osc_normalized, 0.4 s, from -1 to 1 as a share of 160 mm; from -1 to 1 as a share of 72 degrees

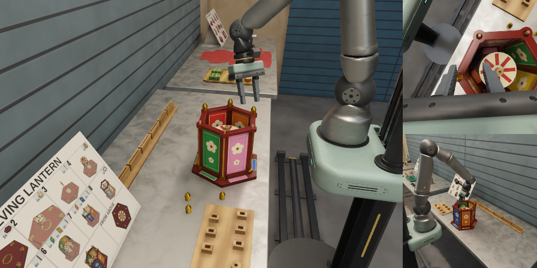R 356 3 1087, -22 32 -92, 83 56 -1, 42. Base. Camera 323 952 1514, 18 -84 -52, -98 -20 0

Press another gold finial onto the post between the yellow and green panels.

[0.272, 0.543, 0.198, -0.067, -0.026, -0.056, 0.24, 0.000, 0.000, 0.000]
